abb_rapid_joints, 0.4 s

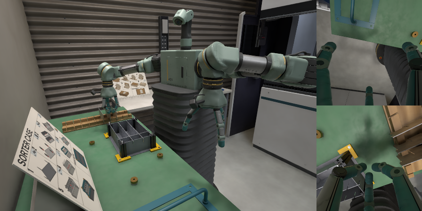R joints 71 50 -68 122 -143 127 1, 420 -236 122, 1 0 -100, -93 -38 -1, 14, tips 0 -15 146, 12 8 146, -13 7 146. L joints 97 80 -85 124 -125 123 -57, 350 400 202, 0 0 -100, 50 -86 0, 142, tips 0 82 147, 71 -41 147, -71 -41 147. Torso joints 404. Base. Camera 816 700 472, -60 -73 -32, -77 64 -3
T_ROB_R: MoveAbsJ [71.0,50.3,-68.4,121.6,-142.8,126.9,1.1], vmax, fine, tool0;
T_ROB_R: g_MoveTo 13.6;
T_ROB_R: Set_thumb [0.0,-14.8,146.3];
T_ROB_R: Set_index [12.4,7.5,146.2];
T_ROB_R: Set_middle [-13.2,7.3,146.3];
T_ROB_L: MoveAbsJ [96.7,80.3,-84.8,124.3,-124.8,122.7,-57.5], vmax, fine, tool0;
T_ROB_L: g_MoveTo 142.1;
T_ROB_L: Set_thumb [0.0,82.0,146.6];
T_ROB_L: Set_index [71.1,-41.0,146.5];
T_ROB_L: Set_middle [-71.1,-41.0,146.5];
Set_torso [403.7];
Set_base [0.0,0.0,0.0];

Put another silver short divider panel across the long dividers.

T_ROB_R: MoveAbsJ [64.9,62.8,-61.3,117.3,-141.4,124.7,5.7], vmax, fine, tool0;
T_ROB_R: g_MoveTo 13.3;
T_ROB_R: Set_thumb [0.0,-14.9,146.3];
T_ROB_R: Set_index [12.1,6.8,146.6];
T_ROB_R: Set_middle [-13.3,7.3,146.3];
T_ROB_L: MoveAbsJ [96.7,80.2,-84.8,124.3,-124.9,122.7,-57.4], vmax, fine, tool0;
Set_base [0.1,0.0,0.0];
